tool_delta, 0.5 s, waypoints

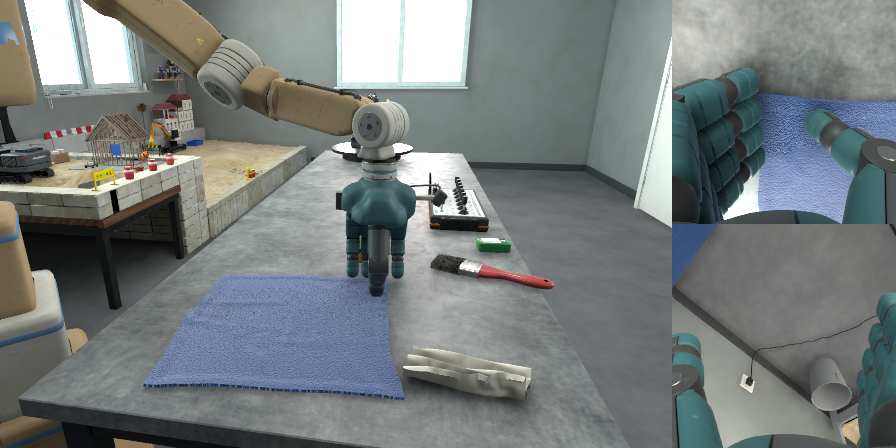R -513 191 60, 0 100 0, 82 0 57, 156, tips 0 -96 181, 43 93 184, 14 93 184, -14 93 184, -43 93 184. L 71 340 720, -1 100 1, -5 1 -100, 41, tips 0 34 180, 43 -32 183, 14 -32 183, -14 -32 183, -43 -32 183. Camera 368, 0 32 95, 100 0 0

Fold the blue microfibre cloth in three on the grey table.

R499501500500500500500 L499503505501500500488t500493500i500507500m500507500r500507500l500507500
